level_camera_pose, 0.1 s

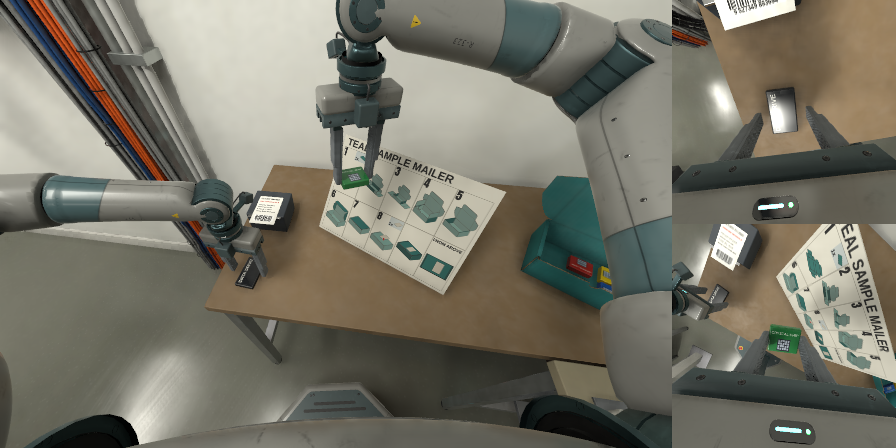R 35 315 395, 0 100 -1, 96 1 29, 55. L -241 597 337, 0 100 0, 98 0 -20, 80. Base. Head -2 50. Camera 631, 0 77 64, 100 0 0
R509579349500600499596501529055 L440649334500600500598500480080 B500500500 E500500

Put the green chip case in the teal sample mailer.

R509579349500600499596501529050 L439653334500600500598500480080
